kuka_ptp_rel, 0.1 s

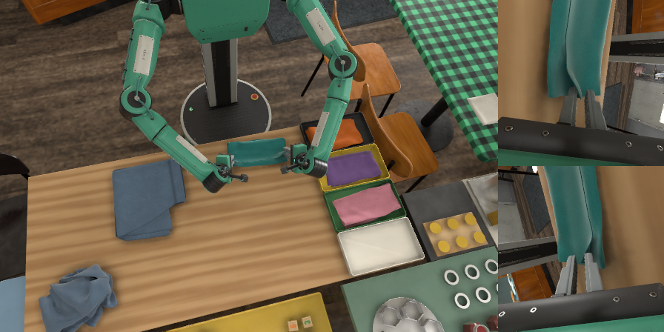R joints 79 22 -108 62 -43 84 -46, 581 -94 40, -62 41 -67, 70 -11 -71, 12. L joints 80 17 -112 51 -47 97 -63, 595 137 38, -71 -21 -67, -70 11 71, 12. Torso joints 657. Base. Camera 1159 -210 1293, -39 13 -91, 25 97 3

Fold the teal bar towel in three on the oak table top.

R: PTP_REL {A1 0.07, A2 -0.35, A3 0.15, A4 -0.96, A5 0.09, A6 0.64, A7 -0.27}
L: PTP_REL {A1 -0.05, A2 -0.76, A3 0.14, A4 -1.67, A5 0.02, A6 0.84, A7 -0.53}
